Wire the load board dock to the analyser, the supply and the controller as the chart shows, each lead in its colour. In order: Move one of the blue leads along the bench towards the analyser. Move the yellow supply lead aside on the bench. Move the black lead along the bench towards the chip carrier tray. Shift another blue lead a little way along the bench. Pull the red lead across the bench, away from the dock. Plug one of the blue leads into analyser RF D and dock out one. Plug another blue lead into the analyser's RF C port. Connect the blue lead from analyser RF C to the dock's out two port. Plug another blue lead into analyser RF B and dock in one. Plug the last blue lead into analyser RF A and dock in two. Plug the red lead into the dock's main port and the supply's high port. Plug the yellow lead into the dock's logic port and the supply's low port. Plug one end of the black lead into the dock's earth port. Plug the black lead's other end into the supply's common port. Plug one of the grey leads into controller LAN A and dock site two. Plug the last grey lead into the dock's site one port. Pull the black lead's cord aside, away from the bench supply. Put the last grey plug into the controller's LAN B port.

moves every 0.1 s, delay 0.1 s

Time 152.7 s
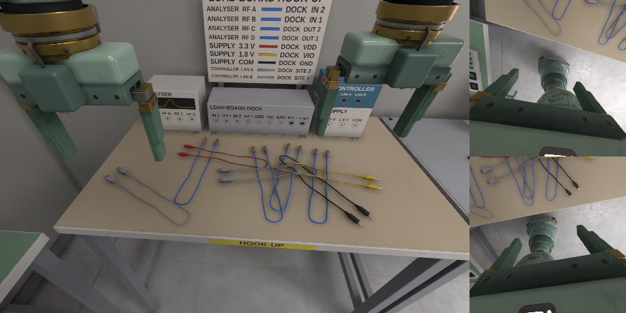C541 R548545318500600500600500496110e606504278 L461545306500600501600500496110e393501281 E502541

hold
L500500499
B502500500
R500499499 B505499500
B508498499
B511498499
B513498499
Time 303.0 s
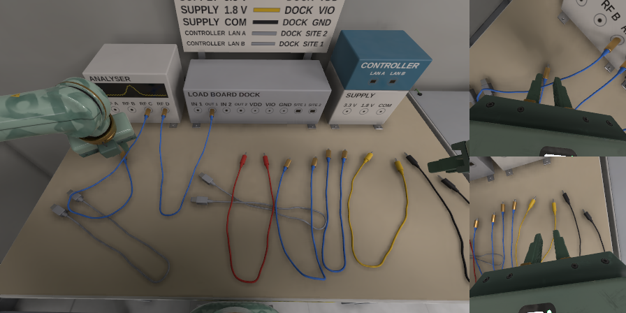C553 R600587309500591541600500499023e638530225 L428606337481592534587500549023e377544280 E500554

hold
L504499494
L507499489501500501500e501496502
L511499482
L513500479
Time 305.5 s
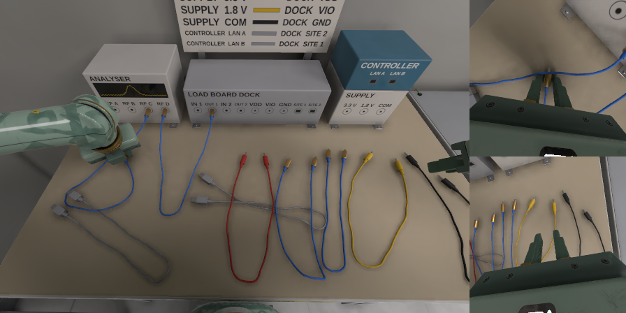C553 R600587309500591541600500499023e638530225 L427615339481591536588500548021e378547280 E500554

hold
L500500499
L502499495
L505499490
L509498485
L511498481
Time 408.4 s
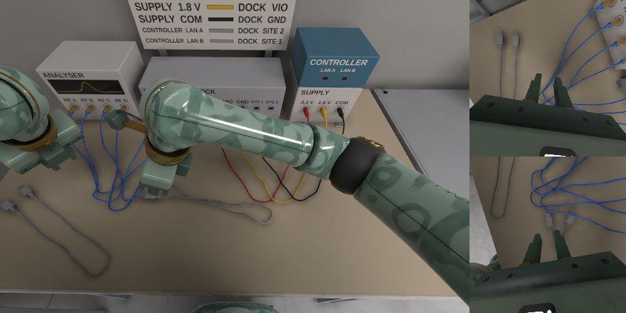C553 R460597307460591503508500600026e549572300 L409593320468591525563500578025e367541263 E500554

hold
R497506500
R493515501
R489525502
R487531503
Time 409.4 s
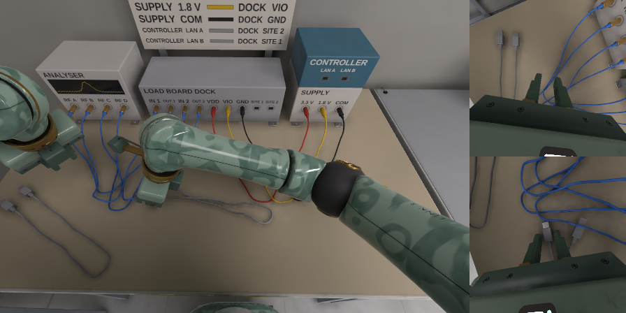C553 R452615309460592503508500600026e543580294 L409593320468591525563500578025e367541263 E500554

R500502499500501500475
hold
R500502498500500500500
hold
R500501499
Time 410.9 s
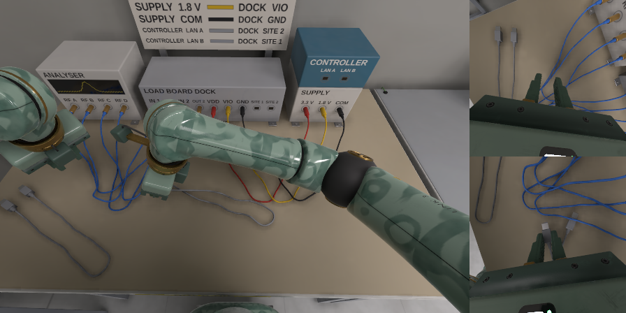C553 R457606310460591504509500600015e547577297 L413594320468591525563500578025e369541266 E500554

R528479518 L538503500
R529487518 L538503500
R529492518 L538503500e526481535
R531495519 L540503500500500499500e534450538
R535498521 L541503500e549424538
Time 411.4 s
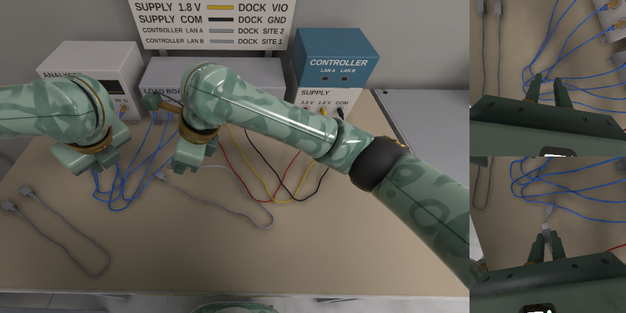C553 R470598318459591504509500600015e558572300 L431596320468591525563500578025e380539283 E500554

R537500523 L540503500e563420532
R537500523 L539506501e574428524
R535501521 L537512500500499499500e581443516
R527500517 L530516501e574462509
R519499512 L523517500e560479505
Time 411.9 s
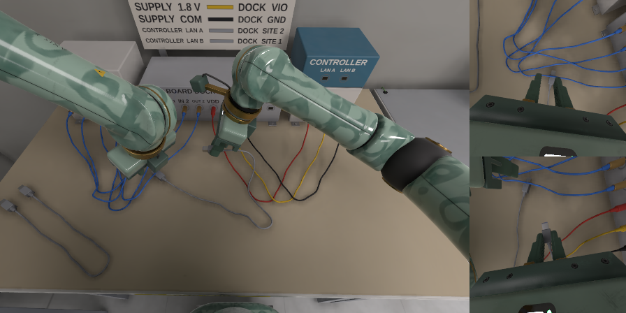C553 R491597331460591504509500600015e572572299 L453600319468591526562500578025e414503298 E500554

R509500506 L514514499e541490502
R503500502 L507510499e527494500
hold
L501502499
hold
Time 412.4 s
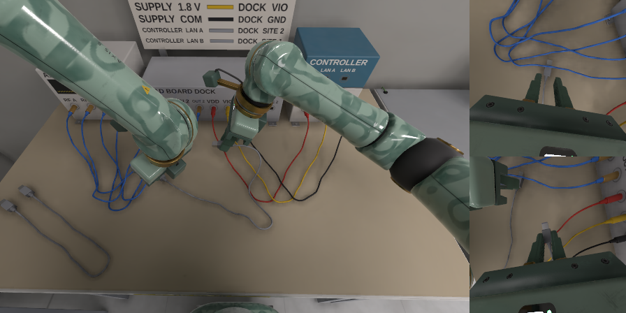C553 R494597333460591504509500600015e576571299 L458606320468591525562500578025e435496299 E500554

hold
L498503500500502500500
L496508502500505500500
L494514503500506500500e492515507
L494517503500506500500e491517508
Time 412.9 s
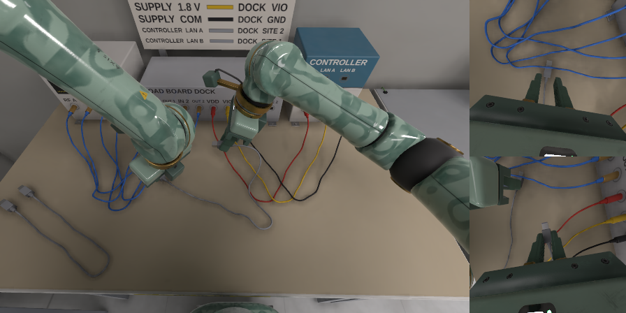C553 R494597333460591504509500600015e576571299 L457609320470592526566500575025e434498300 E500554

L495516503500504500500e493515507
L496512503e495512505
R500499499 L496507503e491511504
L495504502e489508502
L497501501501500500500e490506501
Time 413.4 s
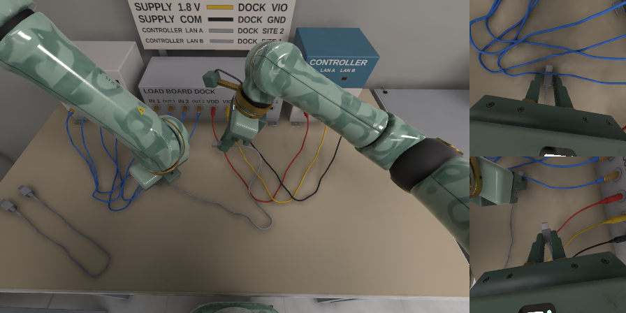C553 R494597333460591504509500600015e576572299 L455616322471592528569500572025e430506303 E500554

L498501500e492506501
L499501500500500500474e495504501
Le498503501
hold
hold
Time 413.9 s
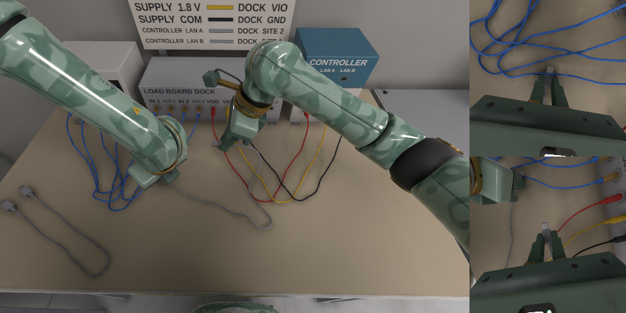C553 R494597333460591504509500600015e576571299 L454616323471591529569499572015e426508304 E500554

L501501498500501501500e507497500
L504500496500503500500e514493499
L509499492499506500500e519489498
L515498487498509500500e501504502
L515493487500510500500e482514503
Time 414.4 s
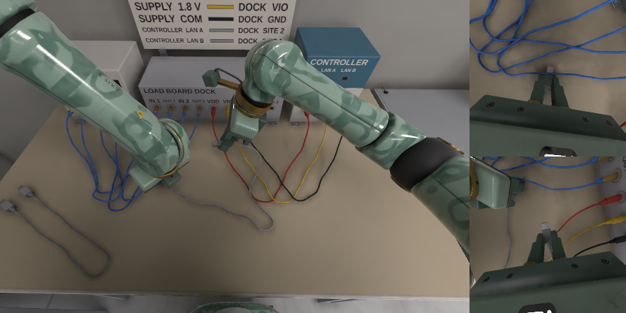C553 R494597333460591504509500600015e576571299 L457615320472591530574500568015e431505303 E500554

L510486492501509500500e477509500
L506478495500507500500e475503496
L504469497500506500500e476493491
L503470498500506500500e482487490
L501477498500505500500e490487491
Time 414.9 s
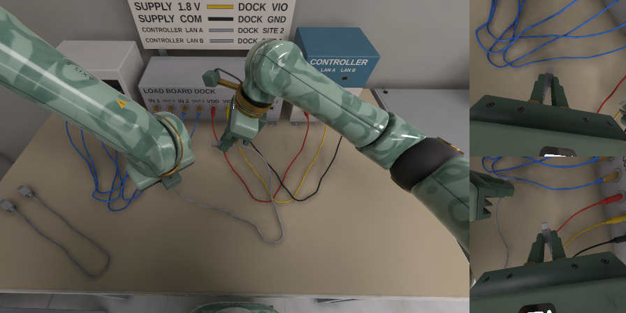C553 R494597333460591504509500600015e576571299 L461604317477591534583500556015e420507302 E500554

L501485499
hold
hold
hold
hold
R508497501500504500500 L504496502500501500500
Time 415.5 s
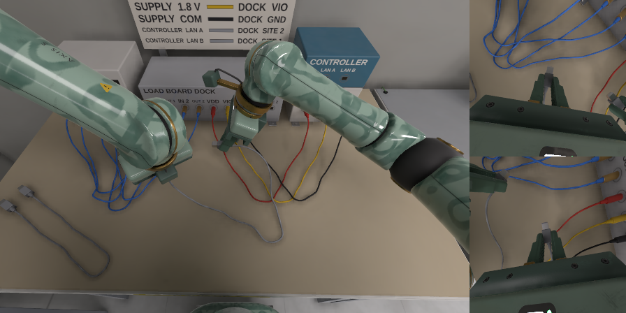C553 R494597333460591504509500600015e576571299 L462599316478591534584500554015e417503299 E500554

R517494504500509500500 L509492506500503500500
R532489509500517500500 L519490512500505500500
R544485512499524500500 L529491518500507500500
R553482514499529500500e541488489 L540493526501510500500
R558481515500531500500 L548495531501512500500
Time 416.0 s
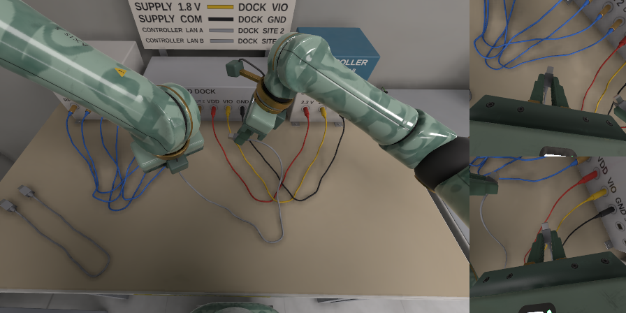C553 R506593336461591513531500595015e587568297 L469596321480591535588500548015e421502300 E500554

R558481515500532500500 L552498534500513500500
R559480516500532499500 L554500535500514499500
R558480516499532499500 L554501535501515499500
R558481515499532499500 L554500535501514499500
R559481515500532499500e524482485 L555500536501514499500
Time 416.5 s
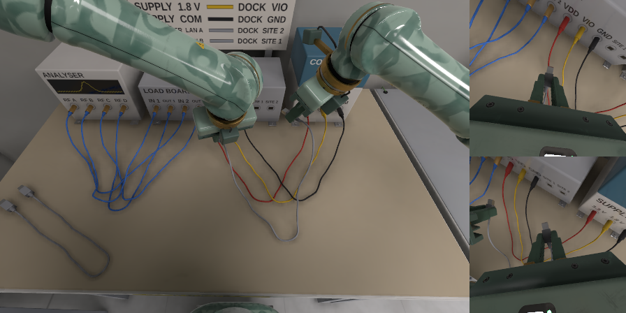C553 R537583344474591532578500562015e607558289 L496595338489592539596501526015e439510306 E500554

R558481515501532499500 L554501535501514499500
R555481515500530500500 L548505533502513500500
R550483513500527500500 L540508530502511500500
R538487510500521499500 L530511525501508499500
R524491506500514499500 L520513519501506499500
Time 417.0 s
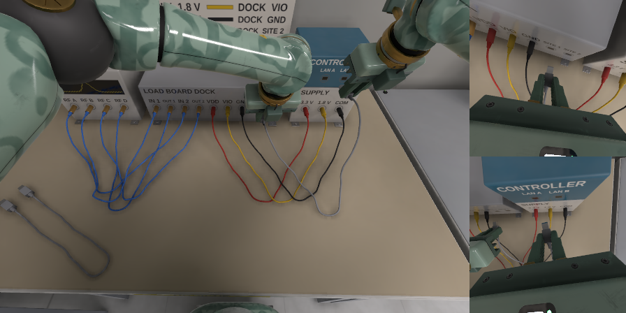C553 R563574350492591540599501517015e617549282 L520597354497592540600501506015e459526307 E500554

R510495503 L509512512
R503498500 L503509506
R500500499501500499500 L500505503
R500500499
R500499499500500500500
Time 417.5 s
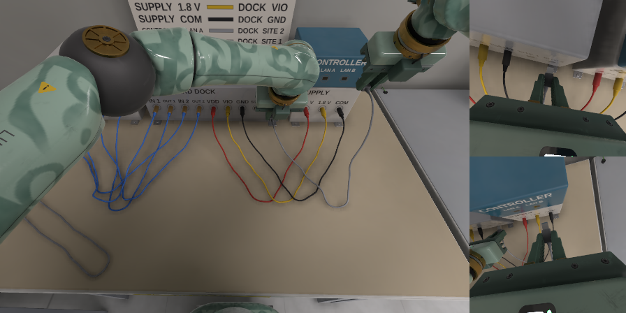C553 R572571353500591541600500499015e618547281 L528603361500591541600500499015e465534305 E500554

R499499499
hold
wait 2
R499499500 L499499499
hold
hold
